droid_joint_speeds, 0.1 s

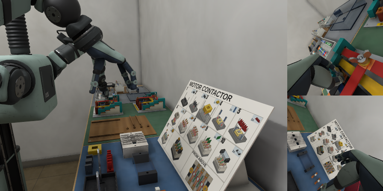R joints 168 75 61 130 84 -23 -49, 368 -294 304, -1 0 -100, 95 30 0, 81, tips 13 -10 103, 18 89 104, 3 90 105, -11 90 102. L joints 130 18 -46 116 0 12 42, 323 573 51, -1 -1 -100, -17 -98 1, 3, tips 14 -28 104, 13 -51 105, 6 -37 59, -9 -34 52. Torso joints 743. Base. Camera 367 -780 394, 16 96 -23, 98 -17 -4

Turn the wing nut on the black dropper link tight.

[0.00, 0.00, 0.00, 0.00, 0.00, 0.00, -0.01, 0.00, 0.000, 0.000, 0.000, 0.000, 0.000, 0.000, 0.000, 0.000, 0.000, 0.000, 0.000, 0.000, 0.33, 0.59, -0.63, -0.05, -1.53, 0.34, -2.61, 1.00, 0.000, 0.000, 0.000, 0.000, 0.000, 0.000, 0.002, 0.000, -0.017, 0.000, 0.000, -0.014, 0.000, 0.000, 0.000, 0.00]
